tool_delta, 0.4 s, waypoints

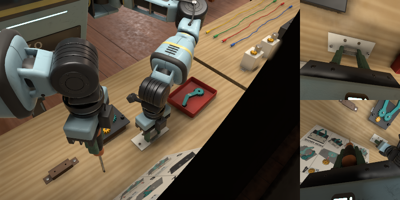R -110 439 277, 0 100 0, 14 0 99, 29. L 22 670 455, 0 100 0, 74 0 68, 40. Base. Camera 688, 1 74 68, 100 -2 0

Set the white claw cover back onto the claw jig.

R500500500500500500471 L500500495500500500489
